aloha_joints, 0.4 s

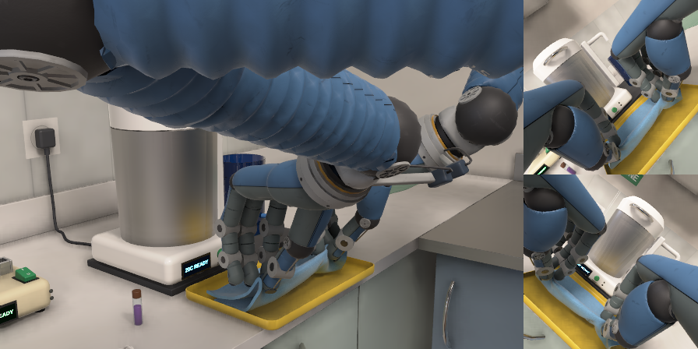R joints 102 29 59 129 22 76 -72, 627 -57 63, 34 0 -94, 92 19 33, 0, tips 26 62 198, 38 86 201, 7 82 199, -22 80 194. L joints 94 43 67 131 -160 -68 89, 628 103 64, 33 -1 -95, -89 33 -31, 0, tips 27 -64 199, 38 -88 201, 7 -83 201, -22 -81 194. Torso joints 311. Camera 145 712 371, 61 -76 -21, -78 -63 -1
[1.641, 0.747, 1.173, 2.283, -2.801, -1.185, 1.558, 0.00, 0.027, -0.064, 0.199, 0.038, -0.088, 0.201, 0.007, -0.083, 0.201, -0.022, -0.081, 0.194, 1.777, 0.509, 1.021, 2.248, 0.386, 1.331, -1.249, 0.00, 0.026, 0.062, 0.198, 0.038, 0.086, 0.201, 0.007, 0.082, 0.199, -0.022, 0.080, 0.194, 0.311]

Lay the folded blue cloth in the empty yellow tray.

[1.630, 0.750, 1.163, 2.292, -2.794, -1.187, 1.562, 0.00, 0.029, -0.091, 0.189, 0.036, -0.072, 0.195, 0.008, -0.073, 0.196, -0.022, -0.081, 0.194, 1.753, 0.498, 1.007, 2.257, 0.356, 1.354, -1.226, 0.00, 0.029, 0.088, 0.189, 0.036, 0.068, 0.194, 0.007, 0.077, 0.196, -0.022, 0.080, 0.194, 0.311]
